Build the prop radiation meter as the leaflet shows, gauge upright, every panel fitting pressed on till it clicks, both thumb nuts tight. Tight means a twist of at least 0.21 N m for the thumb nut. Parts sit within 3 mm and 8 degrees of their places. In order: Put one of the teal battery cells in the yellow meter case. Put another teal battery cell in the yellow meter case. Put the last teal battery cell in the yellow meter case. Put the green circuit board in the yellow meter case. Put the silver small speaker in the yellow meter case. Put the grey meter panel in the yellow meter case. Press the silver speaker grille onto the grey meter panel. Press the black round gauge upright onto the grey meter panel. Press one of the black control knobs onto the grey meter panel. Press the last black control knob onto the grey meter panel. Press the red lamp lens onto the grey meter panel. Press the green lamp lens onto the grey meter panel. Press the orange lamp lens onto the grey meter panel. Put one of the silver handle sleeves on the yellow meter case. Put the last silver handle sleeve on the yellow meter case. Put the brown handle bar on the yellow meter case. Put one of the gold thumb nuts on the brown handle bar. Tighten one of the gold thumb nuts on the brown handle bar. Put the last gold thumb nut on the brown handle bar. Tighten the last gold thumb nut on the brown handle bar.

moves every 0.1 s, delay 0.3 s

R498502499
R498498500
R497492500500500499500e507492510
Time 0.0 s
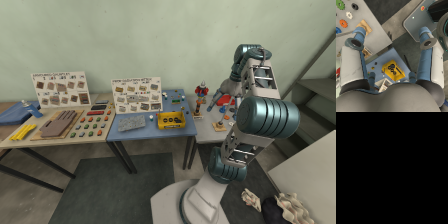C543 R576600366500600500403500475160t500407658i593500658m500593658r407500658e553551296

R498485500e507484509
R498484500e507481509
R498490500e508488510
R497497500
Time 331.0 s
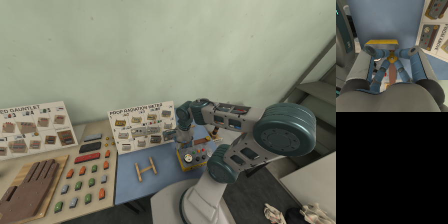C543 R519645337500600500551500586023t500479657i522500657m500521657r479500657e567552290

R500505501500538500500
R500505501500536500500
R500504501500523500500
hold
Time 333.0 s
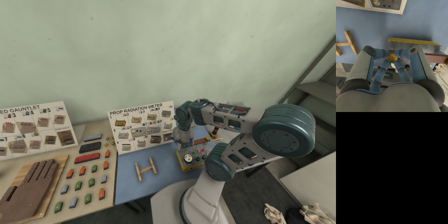C543 R519645336500600500590500456023t500479657i521500657m500521657r479500657e566553290

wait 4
R500502500t500508496i488500494m500488494r513500494
R501501500500498500500t500501500i501500500m500501500r501500500
R501501500500482500500t500498500i502500500m500502500r498500500
R500502500500466500500t500496500i504500500m500504500r496500500
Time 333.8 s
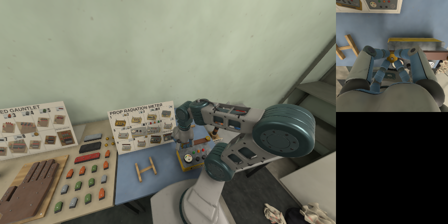C543 R519645336500600500588500452023t500479657i521500657m500521657r479500657e566553290

R500503500500457500500t500493500i507500500m500507500r492500500
R500505499500455500500t500492500i507500500m500507500r492500500
R500505499500454500500t500495500i504500500r495500500
R499505500500454500500i502500500
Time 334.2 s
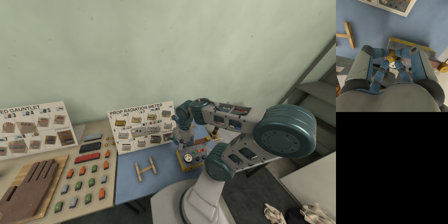C543 R519644337500600500599500483030t500475657i525500657m500524657r476500658e567553289

R499505500500455500500
R500505500500455500500
R501505500500454500500
R500505500500457500500
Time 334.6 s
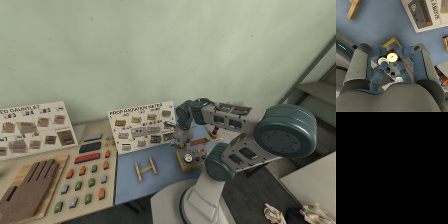C543 R519644337500600500588500548042t500469657i530500657m500530657r470500658e567553289

R499506500500473500500
R500508500
hold
hold
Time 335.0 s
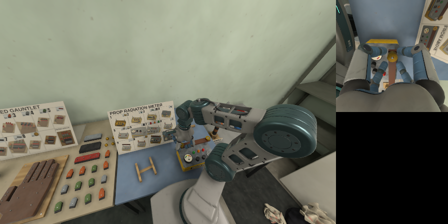C543 R519644336500600500543500590042t500469657i530500657m500530657r470500658e567553289

hold
Rt500505500i495500500m500495500r506500500
hold
Rt500505500
Rt500505500i495500500m500495500r506500500
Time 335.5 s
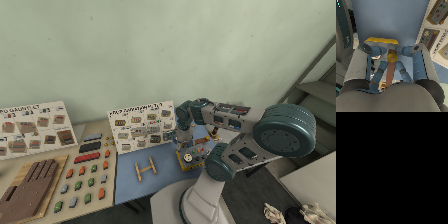C543 R519645336500600500540500592042t500469657i530500657m500530657r470500658e567553290

Rt500505500i495500500m500495500r506500500
Rt500505500i495500500m500495500r506500500
Rt500505500i499500500m500501500r501500499
Rt500502499i496500498m500496498r505500497
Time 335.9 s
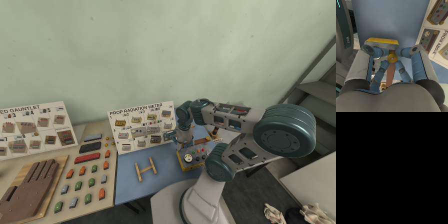C543 R519645336500600500540500592031t500475657i525500657m500525657r476500658e567553290

R499506500t500504497i491500496m500491496r510500495
Rt500506496i488500494m500486494r514500494
Rm500488495
Ri489500495
hold
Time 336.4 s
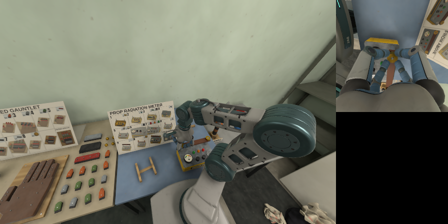C543 R519645336500600500540500591026t500479657i523500657m500523657r478500658e566553290

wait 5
Rt500510496i483500492m500482492r519500491
R500505500500503500500t500514493i478500488m500477487r524500486
R500505500500522500500i477500488m500476487r525500486
R500505500500539500500e500497502
R500505500500531500500
hold
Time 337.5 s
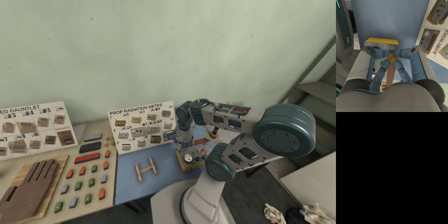C543 R519645336500600500542500591023t500480657i522500657m500522657r479500657e566553290

hold
hold
Rt500509496i482501491m500481491r518501491
R500504501t500503498i494500497m500493497r506500497
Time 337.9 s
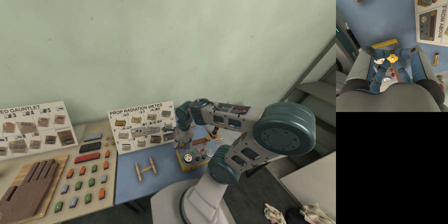C543 R519645336500600500572500570024t500480656i522500657m500523657r480500657e566552290

Rt500499500i501500500m500501500r499500500
R501502501t500497500i503500500m500503500r497500500
R501496501t500495500i505500500m500505500r496500500
R502489499t500493501i505500500m500505500r493500500
R505482493m500503500r494500500
R509479485i502500500
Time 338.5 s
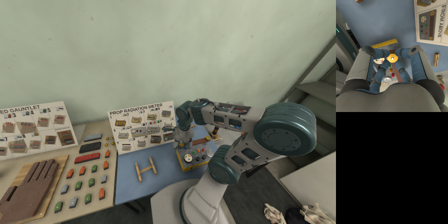C543 R519644336500600500572500569028t500478656i525500658m500525658r477500658e567552290

R515477478
R519476474
R519478476
R516482480
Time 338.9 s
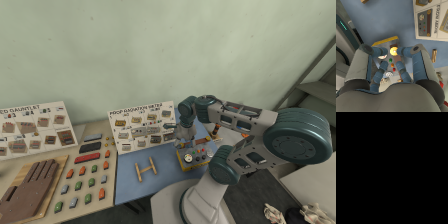C543 R521635334500600500572500569039t500471657i529500658m500529658r471500658e572554285

R512489485
R509494489
R505499494
hold
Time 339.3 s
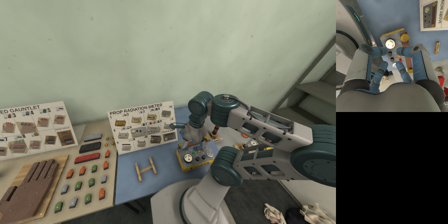C543 R529624324499600501572500569039t500471657i529500657m500529658r471500658e583558276

hold
hold
hold
hold
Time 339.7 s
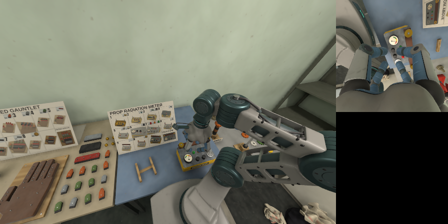C543 R531621321500600500572500569039t500471657i529500657m500529658r471500658e586559274

R500506500
hold
hold
hold
hold
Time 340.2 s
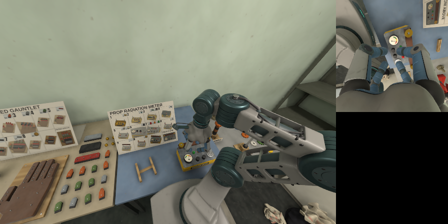C543 R531621321500600500572500569039t500471657i529500657m500529658r471500658e586559274

hold
hold
hold
hold
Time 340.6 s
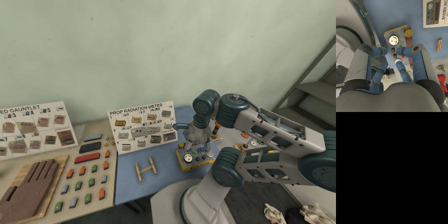C543 R531621321500600500572500569039t500471657i529500657m500529658r471500658e586559274

hold
hold
hold
hold
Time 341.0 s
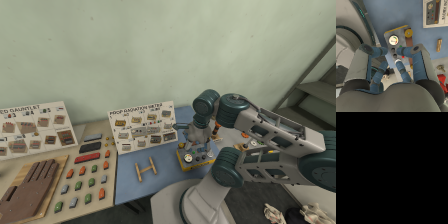C543 R531621321500600500572500569039t500471657i529500657m500529658r471500658e586559274

done
